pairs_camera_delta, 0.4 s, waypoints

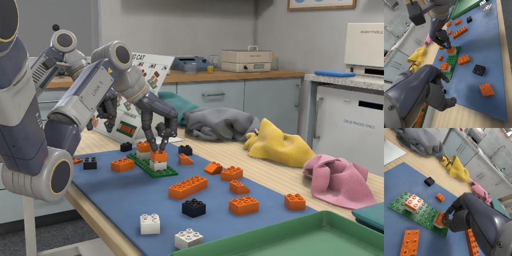R -79 41 1037, -1 97 23, 89 -9 44, 0, tips 15 37 124, 16 56 125, 6 44 74, -10 40 66, -21 39 60. L -245 -4 1149, -2 98 22, -94 -9 32, 27, tips 15 -18 124, 15 -76 125, 6 -44 75, -10 -40 66, -22 -40 60. Base. Camera 338, 2 -98 -22

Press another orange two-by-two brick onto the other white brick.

R: position x=-2 y=+12 z=+1 rotation rx=-0.9 ry=-0.2 rz=+0.6 thumb thumb_x=+0 thumb_y=+0 thumb_z=+0 index index_x=+0 index_y=+1 index_z=+0 middle middle_x=+0 middle_y=+0 middle_z=+0 ring ring_x=+0 ring_y=+0 ring_z=+0 little little_x=+0 little_y=+0 little_z=+0 | L: position x=+0 y=+0 z=+1 grip=-1 thumb thumb_x=+0 thumb_y=+0 thumb_z=+0 ring ring_x=+0 ring_y=+0 ring_z=+0 little little_x=+0 little_y=+0 little_z=+0 | base forward=+0 left=+0 turn_left=+0.0
